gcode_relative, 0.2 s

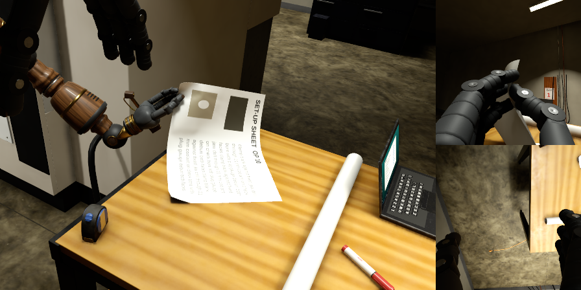R 679 41 516, 0 0 -100, 0 100 0, 126, tips 0 -75 145, 23 74 147, 0 74 147, -23 74 147. L 400 668 160, 66 45 60, 54 -84 3, 0, tips 0 8 146, 23 4 145, 0 -7 149, -23 4 145. Camera 957 -217 672, -36 76 -54, 88 47 9

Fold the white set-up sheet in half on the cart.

T2 G91 G1 X9.5 Y-15.8 Z6.7 A6.8 B4.6 C0.5 S0.0
